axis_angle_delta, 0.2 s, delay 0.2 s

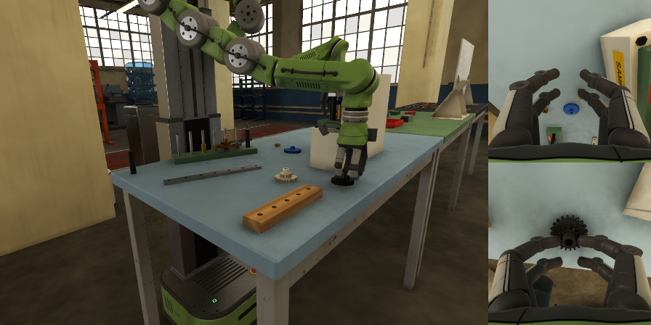R 627 -8 878, 0 0 -100, -17 98 0, 22, tips 18 -19 130, 18 19 130, -18 19 130, -18 -19 130. L 365 397 1005, 0 0 -100, 92 -38 0, 30, tips 18 23 147, 18 -23 147, -18 -23 147, -18 23 147. Base. Camera 903 -686 1118, -68 68 -27, 71 70 -3

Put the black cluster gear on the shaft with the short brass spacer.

right position: 0.0 0.0 -0.1; rotation: 0.37 -0.93 0.05 0.1; gripper: 1.0; thumb: 0.0 0.5 0.0; index: 0.0 -0.8 0.0; middle: 0.0 -0.8 0.0; ring: 0.0 0.8 0.0
left position: 0.0 0.0 0.0; gripper: 3.0; thumb: 0.0 -0.1 0.0; index: 0.0 0.0 0.0; middle: 0.0 0.0 0.0; ring: 0.0 0.0 0.0
base: 0.0 0.0 0.0
